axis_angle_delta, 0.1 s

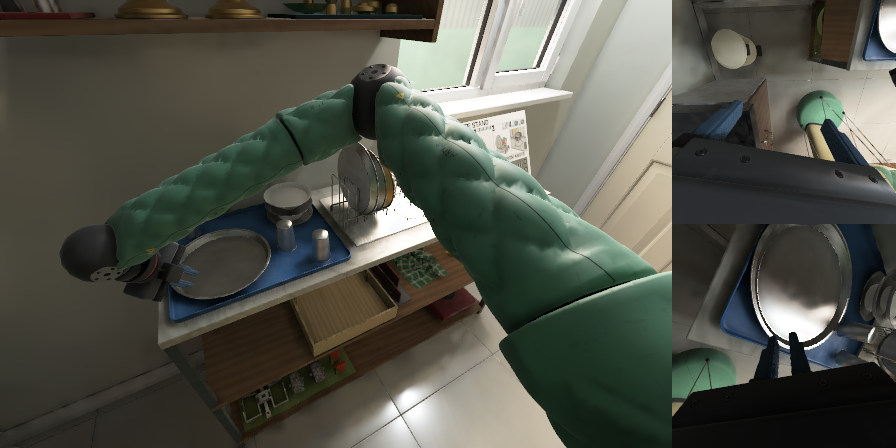R 603 225 103, 45 -25 -86, 75 -42 52, 15. L 444 529 309, 0 0 -100, 0 -100 0, 110. Base. Camera 144 -10 571, 77 -17 -62, -21 -98 1

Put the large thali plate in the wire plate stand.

right position: -0.7 2.4 -2.7; rotation: -0.37 -0.70 0.62 4.1
left position: 0.0 0.1 0.0
base: 0.0 0.0 0.0
